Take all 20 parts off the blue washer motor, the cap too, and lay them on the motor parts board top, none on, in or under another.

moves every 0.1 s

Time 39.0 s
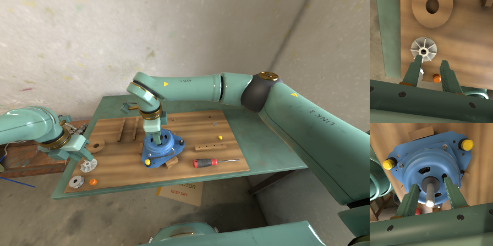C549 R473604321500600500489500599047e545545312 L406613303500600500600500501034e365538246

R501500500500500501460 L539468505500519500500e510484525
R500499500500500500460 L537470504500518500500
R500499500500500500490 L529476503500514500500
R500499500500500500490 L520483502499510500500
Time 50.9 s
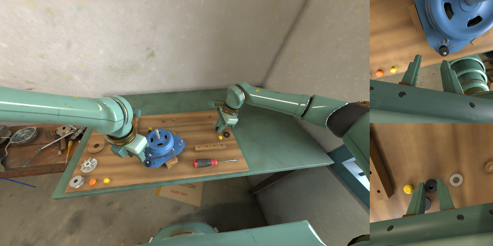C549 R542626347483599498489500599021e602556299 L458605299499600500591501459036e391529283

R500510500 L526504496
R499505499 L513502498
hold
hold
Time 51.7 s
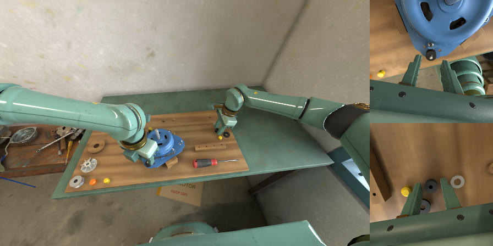C549 R542628347483599498489500599034e602557299 L465611298500600500591500459036e397532287

R499481499500500500524 L500522500
R495471497500500499500e502490502 L500518500
R490466495500500497500 L500512499
R481465493500500495500
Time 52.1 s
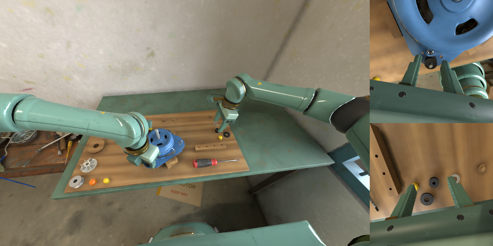C549 R540617346485599498489500599058e602552299 L465617298500600500591500459036e397537288

R473466491501500493500 L500501500500500500464
R470468489501501491500
R472470490500501491500 L500500499
R478475492500500493500
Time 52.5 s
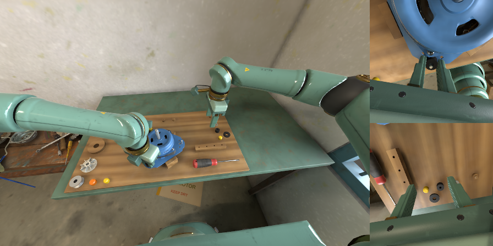C549 R528603343496600500490500599058e593544306 L465618298500600500591500459020e398537288

R485483494500500496500
R492491497
hold
R500499499500500500500
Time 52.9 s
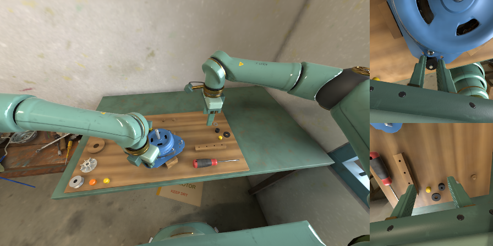C549 R524599341500600500490500600058e588540308 L465618298500600500591500459020e398537288

hold
L500498499
L500489499
L500478499
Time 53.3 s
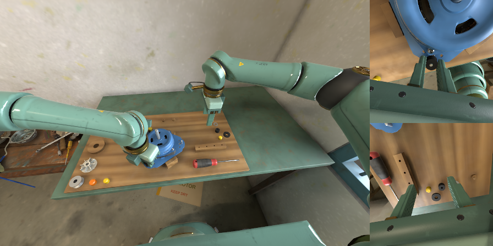C549 R524599341500600500490500600058e589540308 L465616298500600500591500459020e397536288

L499469499
L496468498
R500500500 L486477494500496500500
L476491490500493500500
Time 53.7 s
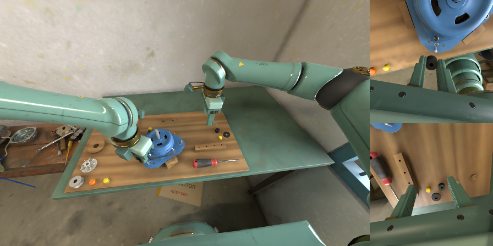C549 R524599341500600500490500600058e588540308 L462604297500600500592500461020e393528285

L465505486500490500500
L458516483499488501500
L456522482500488501500
L460524483500489500500
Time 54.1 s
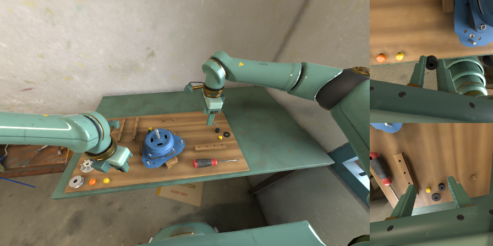C549 R524599341500600500490500599058e589540308 L446610291500600500597500477020e379531272

L471528487500492500500
L482530492500495501500
L492527497
L497522499
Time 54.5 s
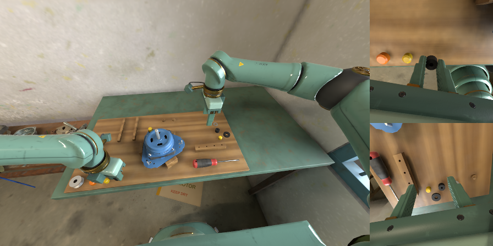C549 R524599341500600500490500600058e588540308 L437623287500600500599500485020e374539264

L500516499
L500511500
L500506500
hold
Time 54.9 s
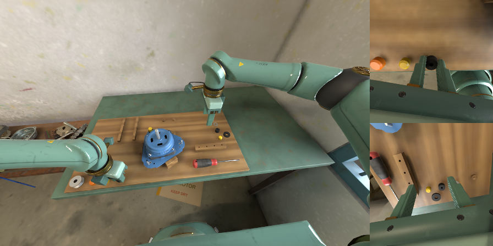C549 R524599341500600500490500600058e588540308 L437627288500600500599500485020e374543265

hold
L500500499500500500515
L500500499500500500514
hold
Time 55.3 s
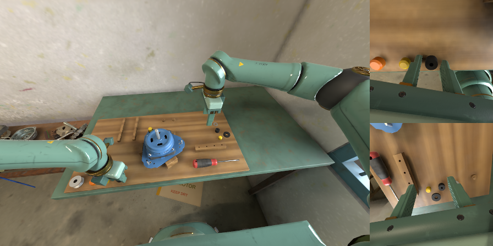C549 R524599341500600500490500599058e588540308 L437627287500600500599500485034e374543265

hold
L501494500
L501485500
L501477503500499500500
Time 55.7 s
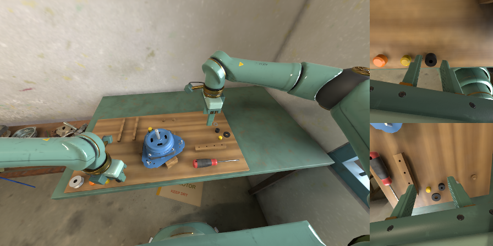C549 R524599341500600500490500599058e588540308 L437623287500600500599500485034e374541265

L501474509
L504476520500498500500
L506481533500496500500
L508485543500495500500
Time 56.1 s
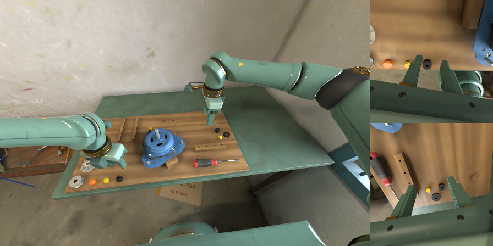C549 R524599341500600500490500599058e588540308 L439614298500600500599500489034e376535268

L509486547500495500500
L509485548500495500500
L508485548500495500500
L511486548501495500500
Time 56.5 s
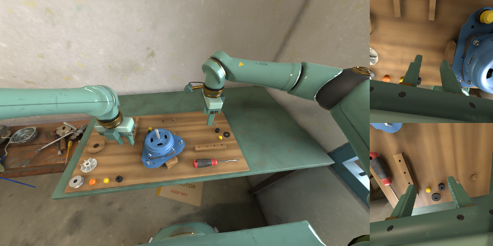C549 R524599341500600500490500599058e588540308 L443608319500600499600500497034e385531278

L516488546501495500500
L525491541501496500500
L534496533
L535500523
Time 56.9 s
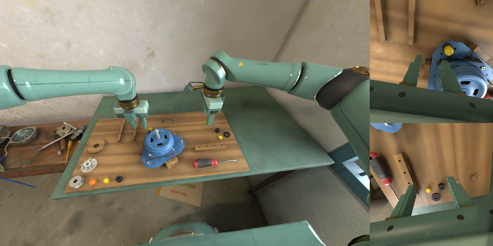C549 R524599341500600500490500599058e588540308 L455605335500600499600500501034e399531289

L528502514
L518502507
L508501502
hold
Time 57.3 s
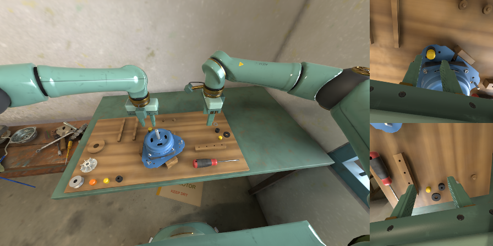C549 R524599341500600500490500599058e588540308 L461606338500600500600500501034e407532293

hold
L500505500
L500511500
L500515499
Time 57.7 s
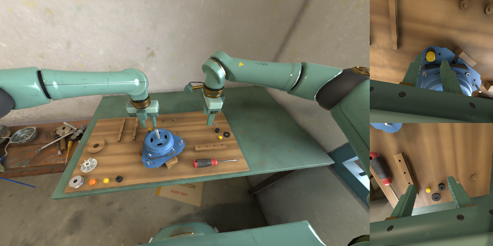C549 R524599341500600500490500599058e588540308 L461609338500600500600500501034e407533293

L500515499
L500513499
L500509500
L499505500
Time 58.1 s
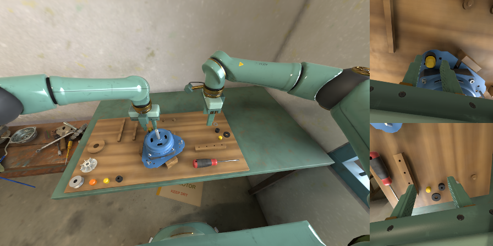C549 R524599341500600500490500599058e588540308 L461614338500600500600500501034e408537294

hold
hold
L500499499500500500466
hold
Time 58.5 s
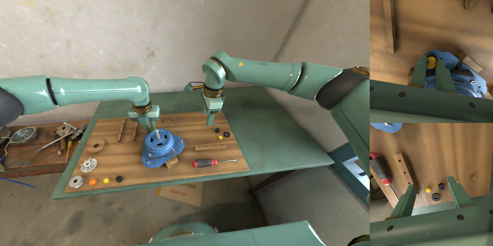C549 R524599341500600500490500600058e588540308 L461614338500600500600500501018e408537294

hold
hold
hold
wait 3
L501489499
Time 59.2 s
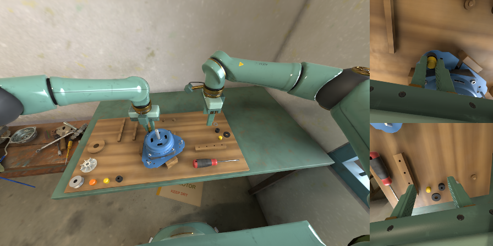C549 R524599341500600500490500599058e588540308 L461614338500600500600500501017e408537294

L500479500
L497474502
L493477506
L485488515
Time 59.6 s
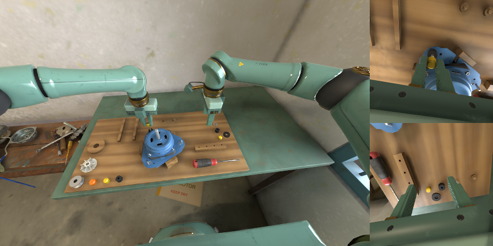C549 R524599341500600500490500599058e588540308 L460605339500600500600500501017e406532293

L478501523500499500500
L475517526
L476528524
L482536518
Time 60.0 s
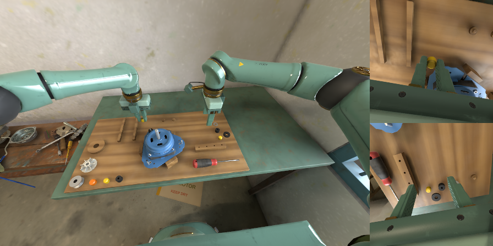C549 R524599341500600500490500599058e588540308 L451609348500600499600500502017e407538294

L488538512
L494532505e507517503
L498524501
L500516500
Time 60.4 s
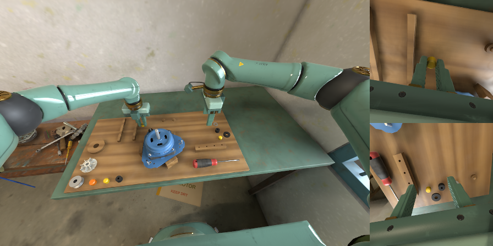C549 R524599341500600500490500599058e588540308 L447625353500600500600500502017e410546294

L500511499
L500505499
hold
hold
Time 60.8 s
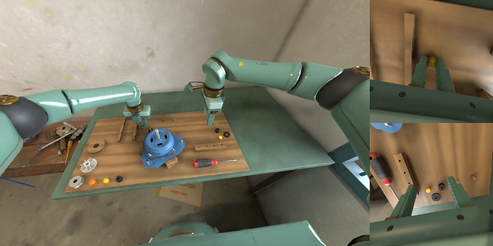C549 R524599341500600500490500600058e588540308 L447628353500600500600500502017e410548294

L500500500500500500515
L500500500500500500513
hold
hold
L500498499
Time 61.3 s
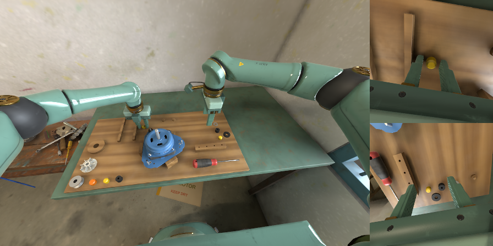C549 R524599341500600500490500600058e588540308 L447628353500600500600500502030e411548294

L500491499
L501482499500500500506
L504470497
L507463493
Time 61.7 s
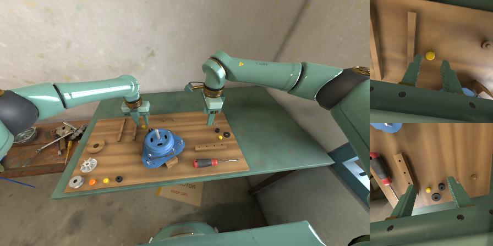C549 R524599341500600500490500599058e588540308 L448621352500600500600500502036e409544294

L512462487
L518467481
L524477476
L525488474
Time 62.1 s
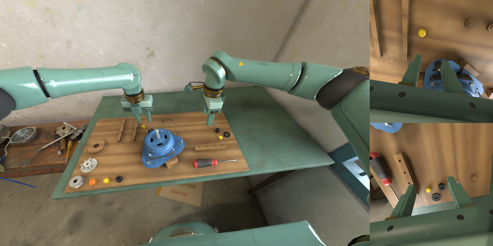C549 R524599341500600500490500600058e588540308 L456607344500600501600500502036e406534293

L521495477499501500500
L515498484
L508500492
L503500497
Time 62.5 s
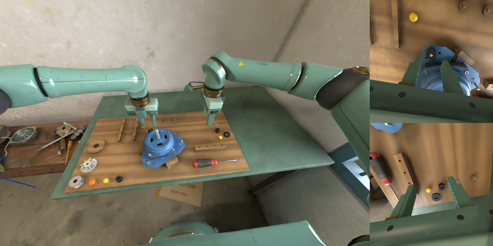C549 R524599341500600500490500599058e588540308 L461606338500600500600500501036e407532293

hold
hold
L500508499
L500516498
L500521498
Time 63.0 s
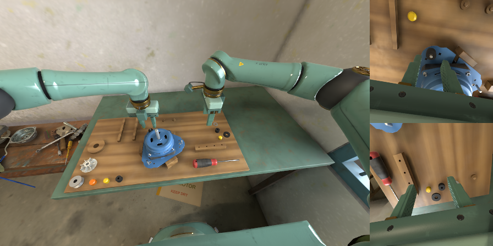C549 R524599341500600500490500599058e588540308 L461610338500600500600500501036e407534293

L500522499
L500518499
L500512500e502504501
L499506500
